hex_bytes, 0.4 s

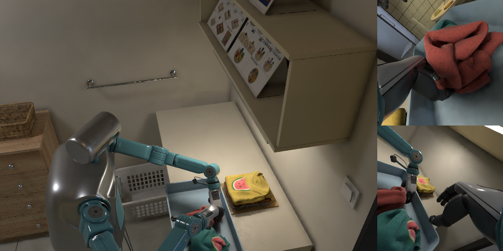R 66 1155 889, 23 94 25, 65 -34 68, 42, tips 15 18 124, 21 75 125, 4 75 125. L 83 1352 1076, 1 100 -3, -22 3 98, 42, tips 15 -19 124, 21 -75 125, 4 -75 126. Base. Camera 1378, -2 60 80, 100 3 0

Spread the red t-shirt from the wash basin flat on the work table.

8008008008008008008E98008008008008008008008008007F97F8836800800800907800800800800800800800800800800800800
